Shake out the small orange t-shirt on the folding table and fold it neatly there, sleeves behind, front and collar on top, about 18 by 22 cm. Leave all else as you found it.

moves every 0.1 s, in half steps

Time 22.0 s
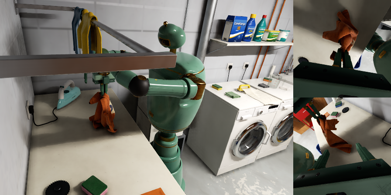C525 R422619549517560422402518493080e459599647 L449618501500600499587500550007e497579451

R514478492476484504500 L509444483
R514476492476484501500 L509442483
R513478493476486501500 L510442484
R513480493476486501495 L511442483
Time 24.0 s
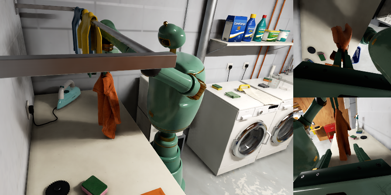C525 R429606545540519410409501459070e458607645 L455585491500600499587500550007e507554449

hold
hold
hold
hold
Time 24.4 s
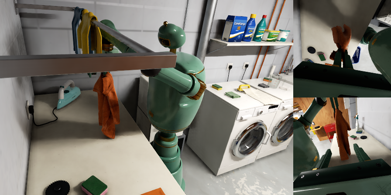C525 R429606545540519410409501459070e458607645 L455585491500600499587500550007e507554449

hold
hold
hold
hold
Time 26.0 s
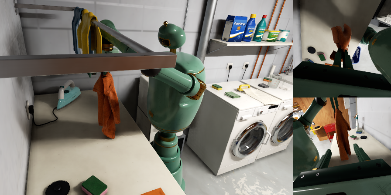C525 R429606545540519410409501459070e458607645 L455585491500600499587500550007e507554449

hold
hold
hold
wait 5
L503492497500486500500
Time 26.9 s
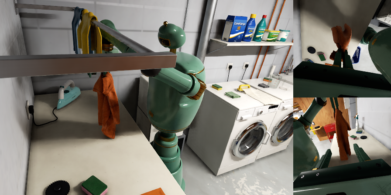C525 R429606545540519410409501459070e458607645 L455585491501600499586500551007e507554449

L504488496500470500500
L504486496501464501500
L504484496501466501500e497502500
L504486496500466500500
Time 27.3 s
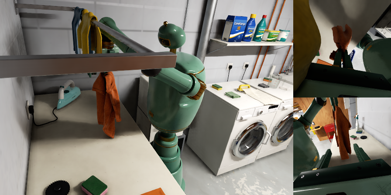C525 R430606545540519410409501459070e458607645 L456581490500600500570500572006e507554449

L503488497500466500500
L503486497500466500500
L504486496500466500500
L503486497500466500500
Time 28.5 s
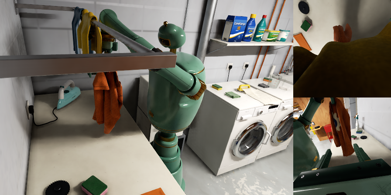C525 R430606545540519410409501459070e458607645 L457573489500600500502500600006e510548451

L503488497500466500500
L503488497500466500500e508488503
L506486497500464500500
L506486497500466500500
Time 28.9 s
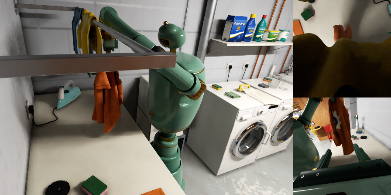C525 R429606545540519410409501459070e458607645 L458571488500600501476500597006e511546451

L504486496500466500500
L503486494500466500500e508484506
L501486496500468500500
L503490497500480500500
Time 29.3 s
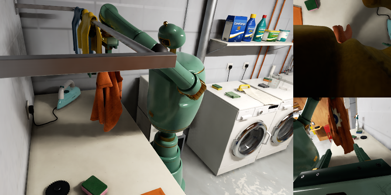C525 R430606545540519410409501459070e458607645 L458568488500600501450499587006e513544452

hold
hold
hold
hold
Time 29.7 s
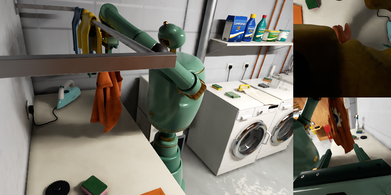C525 R429606545540519410409501459070e458607645 L458568487500600501450500586006e513544452

hold
hold
hold
hold
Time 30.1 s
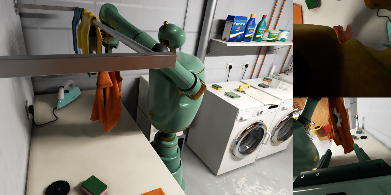C525 R429606545540519410409501459070e458607645 L458568488500600501450500586006e513544452

hold
hold
hold
hold
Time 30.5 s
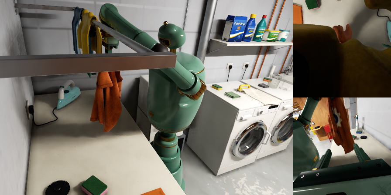C525 R430606545540519410409501459070e458607645 L458568488500600501450500586006e513544452

hold
hold
hold
hold
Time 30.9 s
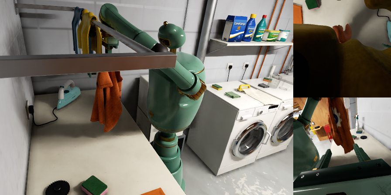C525 R430606545540519410409501459070e458607645 L458568488500600501450500586006e513544452

hold
hold
hold
hold
hold
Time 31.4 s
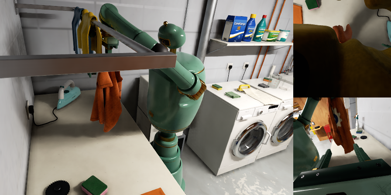C525 R430606545540519410409501459070e458607645 L458568488500600501450500586006e513544452

R507502501 L523500509500492500500
R514504503499498499503 L542502514500484500500e519496476
R518502504 L551502517500482500500
R520500503499500499495 L551500517500482500500
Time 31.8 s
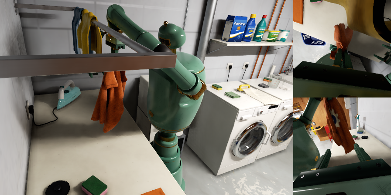C525 R432607545541518411409501459070e459607646 L467568491499600500441499581006e516543448

R517504503 L548502517500482500500
R516504504 L548502517501484499500
R516502504497500500500 L548502520501484499500
R517502503 L545502517501482499500e509502489
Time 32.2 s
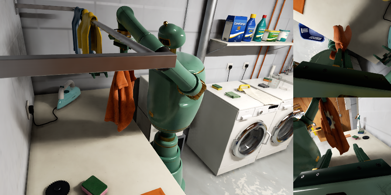C525 R435608546541517410409501459068e461607648 L476569494499600501432499573006e518545444

R516504501 L530502510499476499500e511496494
R516504501499500499503 L516502504499472499500e510492499
R516504504 L507500501501470499500e506496497
R516504504499500499494 L506500500503468500500
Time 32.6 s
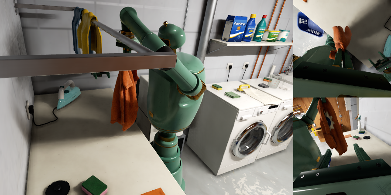C525 R438609546541516410409501459071e463606651 L480570496500600500419500559006e520544443

R518504504 L506502500500468500500
R518504504 L506502500500470500500
R516502504497500500500 L506500500500470500500
R516504504 L504500499500468500500
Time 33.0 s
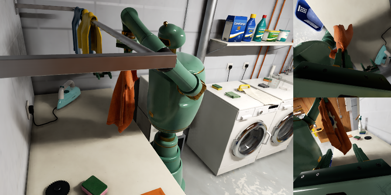C525 R442610547541514410409501459065e465605653 L481570496500600501406499535006e519545442

R517504503 L506502500500468500500
R517504503499498499503 L506502500500470500500e504496499
R518504504 L506502500500470500500
R516502504499500499497 L507502501500468500500
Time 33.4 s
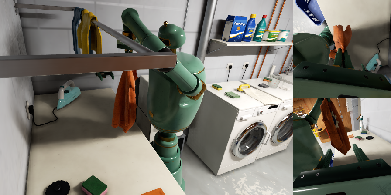C525 R445611548541513410409502458065e467605655 L481571496499600501401499515006e520545442

R516502504 L506500500500468500500
R517504503 L503500500500470500500
R517504503499500501500 L506500500500470500500
R517502503497500500500 L506502500500468500500
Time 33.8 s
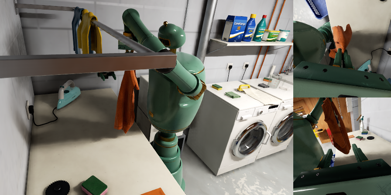C525 R449612549541512410409501459062e469603656 L482571496499600501401499488006e519547441

R517502503 L506500500500468500500e504498499
R517504503 L506500500500470500500
R516504504499498499503 L507500501500470500500e506496497
R516504504 L506502500500468500500
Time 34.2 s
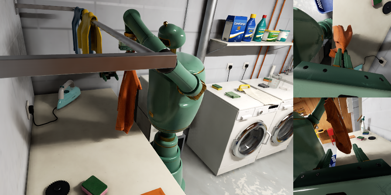C525 R452613550542510410409502458065e471602658 L483571496499600500406499465006e520546441

R517504503499500499494 L507500499500468500500
R516504501 L507500499501472499500
L503500500500482500500
hold
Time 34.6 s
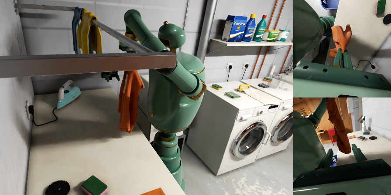C525 R455613550541510409409502459060e472601659 L483572496499600500414499449006e520547440

R501500501
L503498500
L503498500
hold
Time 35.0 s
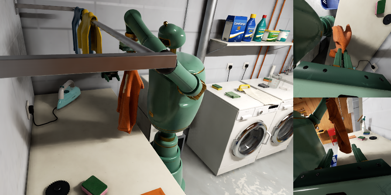C525 R455614550541510410409502459060e473601659 L484572496499600500414499450006e520547440

hold
R500498500
hold
hold
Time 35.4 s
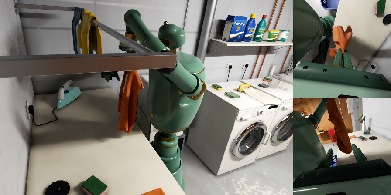C525 R455613550541510410409502459060e472601659 L483572496499600500414499450006e520547440

hold
hold
hold
hold
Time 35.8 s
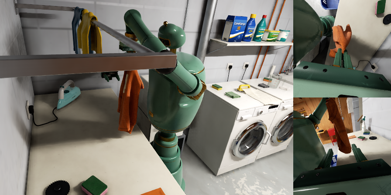C525 R455613550541510410409502459060e472601659 L483572496499600500414499450006e520547440

hold
hold
hold
hold
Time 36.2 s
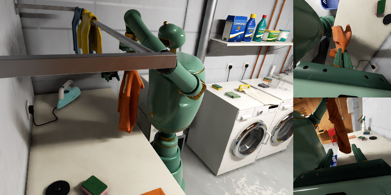C525 R455613550541510410409502459060e472601659 L483572496499600500414499450006e520547440

hold
hold
hold
hold
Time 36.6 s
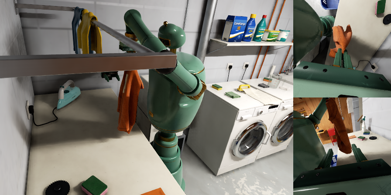C525 R455613550541510410409502459060e472601659 L483572496499600500414499450006e520547440

hold
hold
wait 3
R504498484499506501500 L497500497500490500500
R507498470499512501500 L493500496500482500500
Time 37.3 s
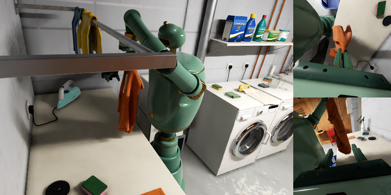C525 R455613548539510408408501461060e472601659 L483572496499600500416499445006e520547440

R506498466500514500500 L492500494500478500500
R506496466500514500503 L490500496500478500500
R506496466500516500500 L489498494500478500500
R506498466500516500497 L490498493500480500500
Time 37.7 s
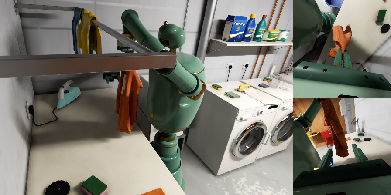C525 R456613541530510405405501470063e471602658 L480572495499600500425500434006e519547440

R506498466500514500500 L492498494500480500500
R507498465500514500500 L490500496500478500500
R506498466500516500500 L490500496500478500500
R506498469500516500500 L492500494500478500500
